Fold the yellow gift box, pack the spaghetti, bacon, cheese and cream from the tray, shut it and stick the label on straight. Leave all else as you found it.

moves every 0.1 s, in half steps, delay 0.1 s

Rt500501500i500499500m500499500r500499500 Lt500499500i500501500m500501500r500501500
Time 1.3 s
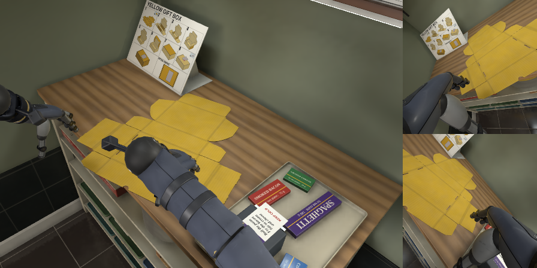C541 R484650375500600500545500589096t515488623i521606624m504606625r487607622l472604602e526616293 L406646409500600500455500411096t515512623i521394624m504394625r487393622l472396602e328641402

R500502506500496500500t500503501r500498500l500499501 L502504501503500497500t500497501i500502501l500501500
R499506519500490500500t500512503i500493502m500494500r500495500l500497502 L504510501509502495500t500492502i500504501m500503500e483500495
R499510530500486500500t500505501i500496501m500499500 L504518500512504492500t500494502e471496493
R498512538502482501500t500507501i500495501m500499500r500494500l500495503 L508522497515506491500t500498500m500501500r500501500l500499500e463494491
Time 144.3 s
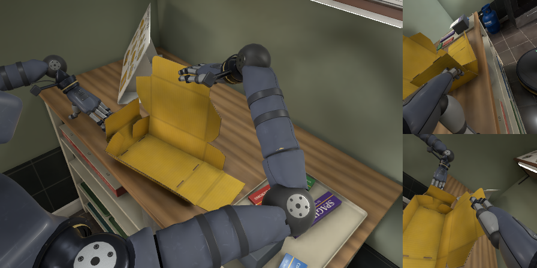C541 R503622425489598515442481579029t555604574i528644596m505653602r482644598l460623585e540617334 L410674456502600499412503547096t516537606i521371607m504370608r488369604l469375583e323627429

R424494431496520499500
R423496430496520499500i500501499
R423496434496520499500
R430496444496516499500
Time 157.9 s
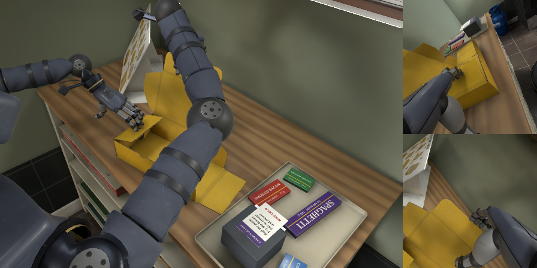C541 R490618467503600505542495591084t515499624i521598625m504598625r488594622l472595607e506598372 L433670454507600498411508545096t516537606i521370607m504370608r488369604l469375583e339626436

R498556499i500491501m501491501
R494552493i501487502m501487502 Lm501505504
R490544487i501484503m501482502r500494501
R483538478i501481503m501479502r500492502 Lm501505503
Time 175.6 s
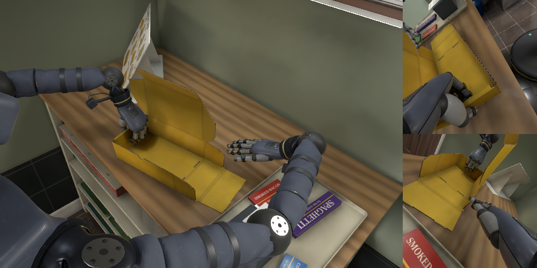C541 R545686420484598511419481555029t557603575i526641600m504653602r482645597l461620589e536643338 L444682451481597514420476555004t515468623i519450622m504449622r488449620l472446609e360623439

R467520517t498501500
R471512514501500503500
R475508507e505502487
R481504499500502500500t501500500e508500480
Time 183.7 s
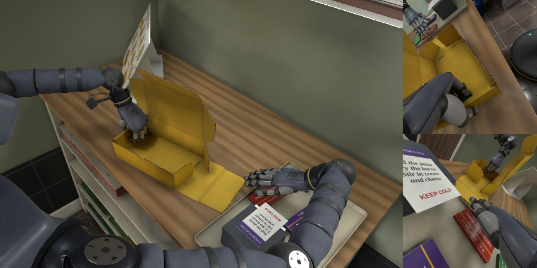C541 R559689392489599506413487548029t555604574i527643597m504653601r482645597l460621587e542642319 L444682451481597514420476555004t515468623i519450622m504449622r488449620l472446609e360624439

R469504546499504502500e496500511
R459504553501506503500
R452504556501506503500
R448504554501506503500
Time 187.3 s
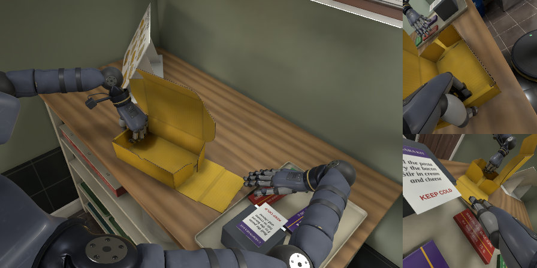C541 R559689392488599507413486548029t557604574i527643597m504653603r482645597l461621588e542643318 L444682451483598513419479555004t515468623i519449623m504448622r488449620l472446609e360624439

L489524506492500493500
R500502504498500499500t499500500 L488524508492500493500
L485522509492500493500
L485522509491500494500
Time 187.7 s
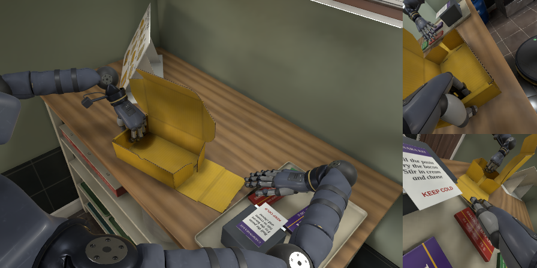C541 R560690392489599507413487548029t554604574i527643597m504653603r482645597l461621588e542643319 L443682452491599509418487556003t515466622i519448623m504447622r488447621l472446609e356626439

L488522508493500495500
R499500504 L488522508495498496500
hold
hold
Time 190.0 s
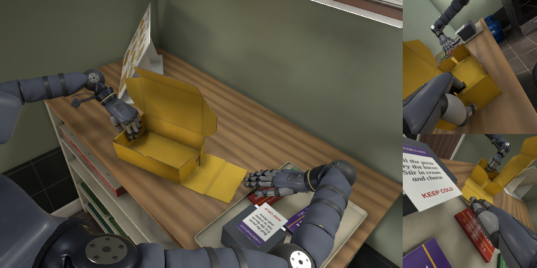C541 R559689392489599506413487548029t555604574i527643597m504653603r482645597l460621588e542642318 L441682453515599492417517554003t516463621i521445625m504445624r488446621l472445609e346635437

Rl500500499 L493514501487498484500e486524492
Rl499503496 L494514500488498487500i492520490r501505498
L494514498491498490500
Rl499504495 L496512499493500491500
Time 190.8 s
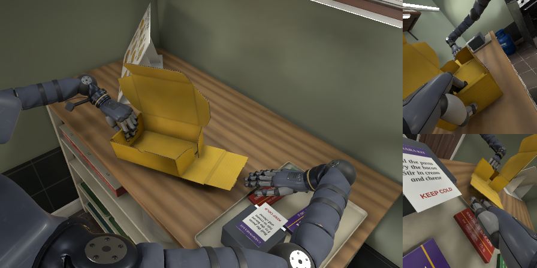C541 R559689392489599506413487548029t555604574i527643597m504653603r482645597l460620589e542642318 L440682454531593482421536549003t517463621i523445625m504445624r488446622l473445609e343641435

R482514523499498502500
R474518528501496503500
R472516527
R467512523
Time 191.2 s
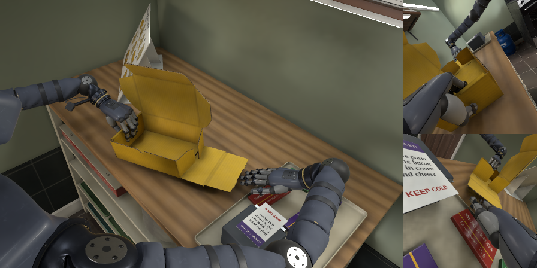C541 R556692396488599506413486547029t555604574i527643597m504653603r482645597l460620588e541643321 L440682454531593482421536549003t517463622i523445625m503445624r488446621l473444609e343641435

R467508519 Lt502474488i496522489m501509495l501502499
R471506512 L501512498500498504500
R477504510 L501512496501498507500
R484502507 L503512497504498510500
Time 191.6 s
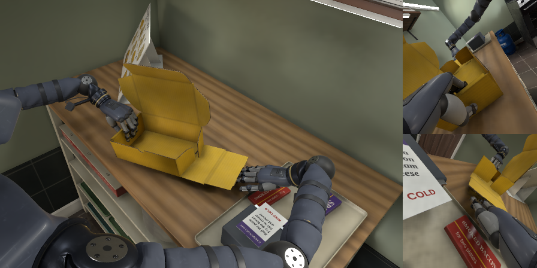C541 R549694400488599506413486547029t555604574i527643597m504653603r482645597l460620588e541645321 L440682454530594483420534549003t517463622i522445625m503445624r488446621l473445609e343640435

R491500505 L504512495506498513500
R496498505498500499500m500501499 L504512495507498516500
R497496503499500497500 L503514497508498518500
R497496503499498497500 L506514496510498519500m501509495l501500500
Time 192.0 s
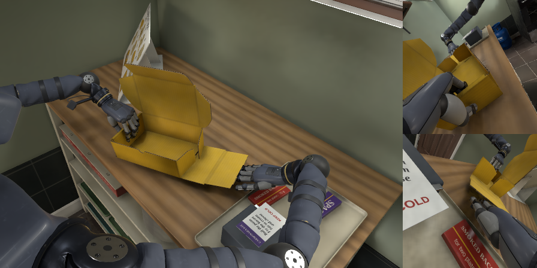C541 R546694401488599506413487547029t555604574i527643597m504653602r482645597l460621588e541646320 L440682453522597487417525550003t516463622i522445625m503446624r488446621l473445609e344637436

R497496501499500497500m500500499 L506514496511498522500
R496494505499500497500 L506516496513498522500l499500500
R496494505 L503516497513498522500
R496494505m499500500 L503516497512498524500
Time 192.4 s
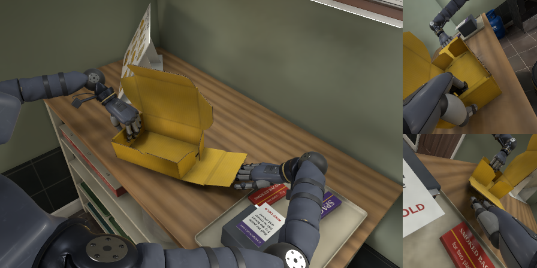C541 R545692401490599505412489547029t555604574i527643597m504653602r482645597l460621588e541645320 L441682453508600496414509550003t516464622i522446624m504446623r488447621l474445609e347632437

R497492503m500499501 L505518498512498524500t503471487i498519490m501508497e526472506
R497490503e503492499 L503518497511498522500
R497490503m500501500 L503518497511498522500t503469486i499517492m501506498r501503499
R498488506 L503518499511498522500t504468485i500514493
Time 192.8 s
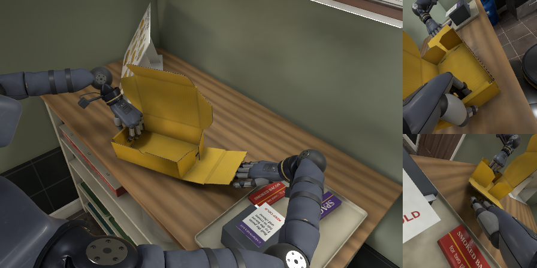C541 R544690401491599505412489547029t555604574i527643597m504652603r482645597l460621588e541644320 L441682453492600505413490549003t515466623i520448623m504448623r488449620l473446609e353626438

R497490503 L503518499510498519500i501512495r500502499
R496486505m500501499 L502518501508498518500i502511495r500501499
R494486504m500501498 L502518501509498516500
R491482505m500501499 L500518500507500514500t504468485i501513494m500506497
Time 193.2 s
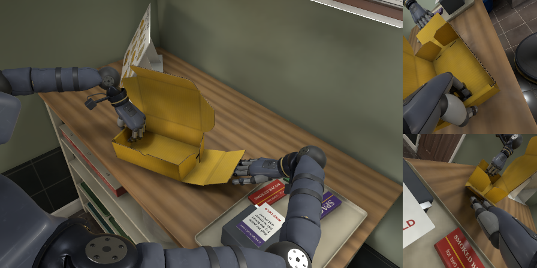C541 R544688402491599505412489546029t555604574i527643597m504654602r482645597l460621588e542643320 L442683452479597512415476547004t515467623i518448623m505447623r488448620l473446609e358622439

R490480504m501501498 L500518500504500512500
R489478506i500501499m501502497
R488478508m501502497 L499516502502498505500i501512495r500501500
R488478508m501503496
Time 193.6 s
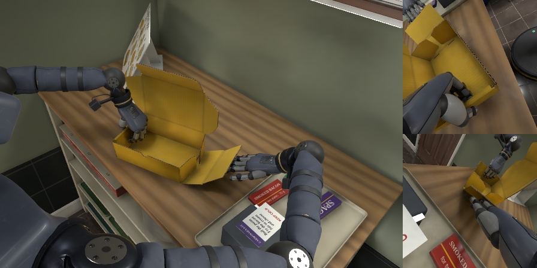C541 R542683402491599505412490547028t555604574i527643597m504651605r482645598l460621588e542642319 L442683452473595515417469546004t515467623i518448623m504447623r488448620l473446609e361620439

R491482507m501504494
R497490503m501504494 Lt505467484
R499498502
Rm500504495
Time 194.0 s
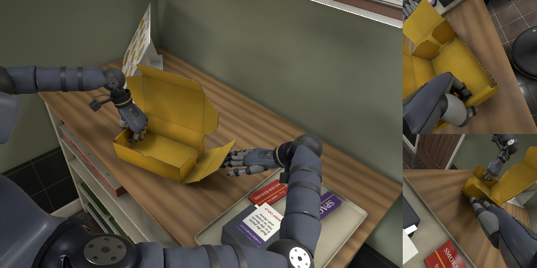C541 R540680403491599505412490547029t555604574i527644597m505652602r482645598l460621588e542641319 L442683452473595516416469545004t515467623i518448623m504447623r488448620l473446609e361620439

Rm500505495 L497516503
R500500504m500505495
R498490506
R495480507498498499500m500500499
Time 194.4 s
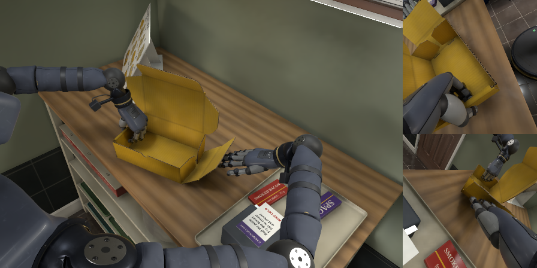C541 R540680403491599505412489546031t555604574i527644597m505656599r482645598l460621587e542641319 L442683452473595516416469545004t515467623i518448623m504447623r488448620l473446609e361620439

R489472511m500499501
R485470511l500500499
R482468512500498500500
R480470511m499501500
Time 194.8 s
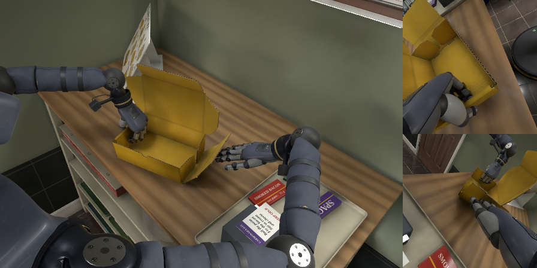C541 R537674404491600504412490546030t555604574i527644597m505654601r482645598l460621588e542639321 L442683452473595516416469545004t515467623i518448623m504447623r488448620l473446609e361620439

R478476511499500497500m499500501l500503496
R478480511m499500500
R478484511m500499500
R476486512e501490507
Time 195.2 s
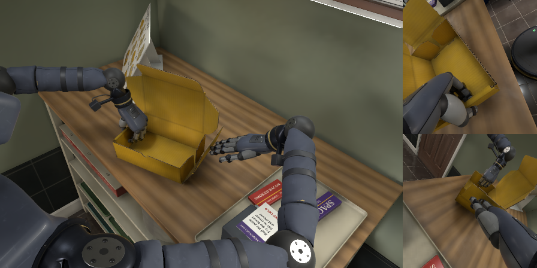C541 R533668406493600504411492546029t555604574i527644597m504652604r482645598l461620589e542637322 L442683452473595516416469545004t515467623i518448623m504447623r488448620l473446609e361620439

R474488511498500499500m501503497
R473490513m501503497
R470492516m502505495 Lr500500501
R468492515499498497500l499502497
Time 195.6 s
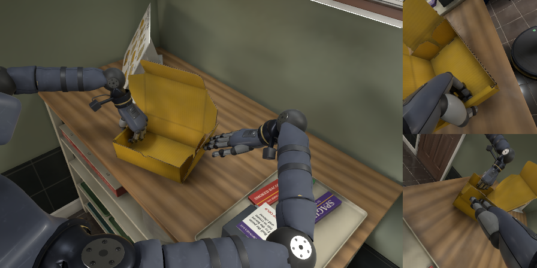C541 R528665408493600503412492546027t555604574i527644597m503649607r482645598l461621588e542636323 L442683452473595516416468545005t515467623i518448623m504447623r488448620l473446609e361620439

R466494514m502507493
R464496516m503507492 Lr500502499
R465496516m503508490
R470496516m503507491
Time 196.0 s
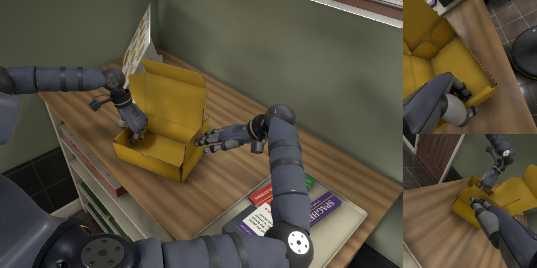C541 R521664410495600503411494546029t555604574i527644597m503651605r482645598l461620588e542636326 L442683452473595516416469545005t515467623i518448623m504447623r488447621l473446609e361620439

R474496511m502507490
R477500510498498499500m502507490
R484502509m503507490 Li501511496
Rm503507489 L499516502
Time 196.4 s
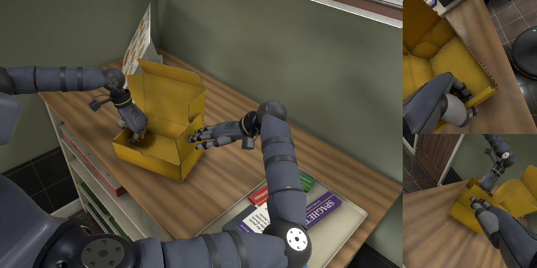C541 R517662412494600503412494546029t555604574i527644597m504651605r482645598l461620588e541636328 L442683452473595516416469545005t515467623i518448623m504447622r488448621l473446609e361620439

Rm503507489
Rm503507488
Rt501500500m501504495
Rt514491503i499498502m500501499
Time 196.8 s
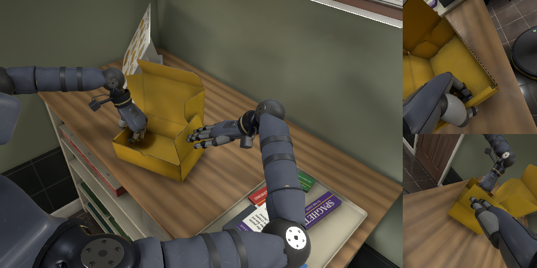C541 R516662412494600503412494546029t555604574i527644597m504652604r482645598l461620588e541636328 L442683452473595516416469545005t515467623i519448623m504447622r488448621l473446609e361620439

Rt529464517i497494506m500496503r501498502l500503497
Rt522430533i495492507m500487505r503495504l503503496
Rt489404538i495491507m501484501r505489506l506504496 Lt505465483m500506498
Rt443399520i497492505m501489499r504489504l507503496
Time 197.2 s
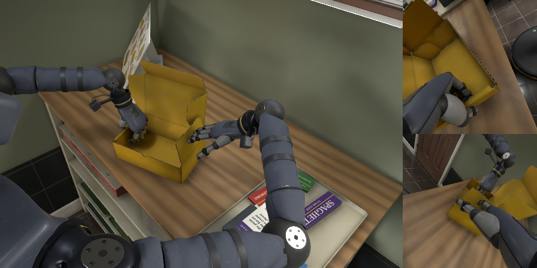C541 R516662412494600503411494546055t582571591i524638602m503643610r483642600l461622587e541636328 L442683452473595516416469545005t515467623i519448623m504447623r488448621l473446609e361620439

Rt439428502m500497497l505503497
Rt458461490i500497501m500498498r501497499
Rt482484490r501499500
Rt493494494l501501499
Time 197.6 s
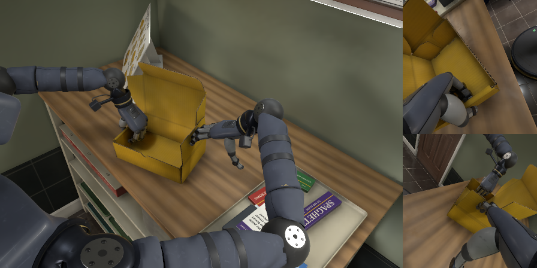C541 R516662412495600502411494545096t523469613i521630607m504631609r487631604l468624584e541636328 L442683452473595516416469545005t515467623i519448623m504447623r488448621l473446609e361620439

Rt495498497m500500499
R495502507t498499499
R489502511t499500499m500500499
R486500514m500501499
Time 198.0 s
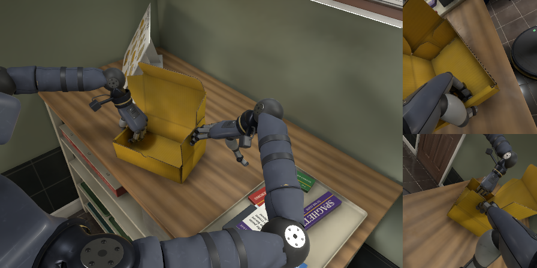C541 R515662413495600502411494545096t515464607i521630607m504629608r488631604l469625583e541636329 L442683452473595516416469545005t515467623i519448623m504447623r488448621l473446609e361620439

R483498517
R480500518m499503498
R478502517m499504498
R479504515i500503499m499505498r499502499
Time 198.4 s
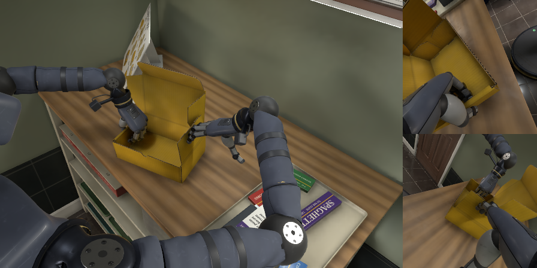C541 R513662415494600503411494545096t515464606i521628608m504627609r488629605l469625583e540636331 L442683452473595516416468545005t515467623i519448623m504447623r488448621l473446609e361620439

R480504513i500504498r499503498
R482506512m500505498r499504498e499494508
R483506510i500505496m500505497
R485506509i500506496r500503498
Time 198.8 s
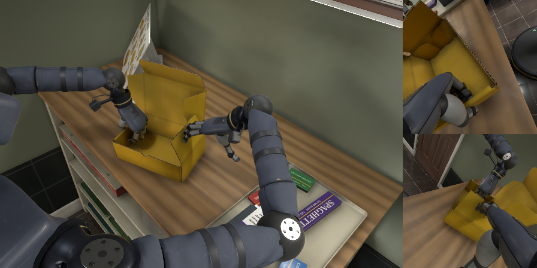C541 R509662416495600502411494545096t515464606i521627609m504628609r487630605l469625583e540636333 L442683452473595516416469545005t515467623i519448623m504447623r488448621l473446609e361620439

R487508510500500500500m500505498
R489510511r500500499
R490510509i499503497m500504499r500498501
R490510509i499502498
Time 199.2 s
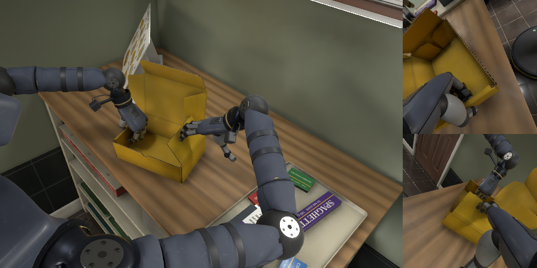C541 R507663418494600503411494545096t515464606i521631606m504630608r487633603l469625583e540636333 L442683452473595516416468545005t515467623i519448623m504447623r488448621l473446609e361620439

R491512507499500497500i499500500
R493512508i500498502
R493512506i501497502
R493512506m499505498
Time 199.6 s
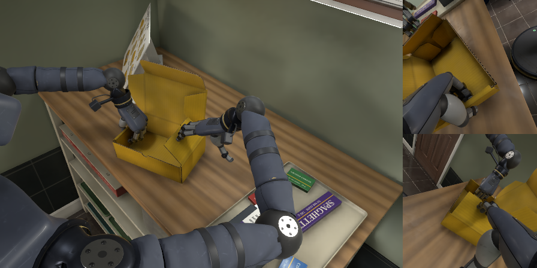C541 R505665419495600503411494545096t515464606i520632605m504630608r487631604l469625583e539637334 L442683452473595516416468545005t515467623i519448624m504447623r488448621l473446609e361620439

R493512506497500497500m499504499
R493512506
R495512507t500501501i500499501m500500501r500499501l500499501
R494512509m500498501 Lt505465482m501506497r500501500
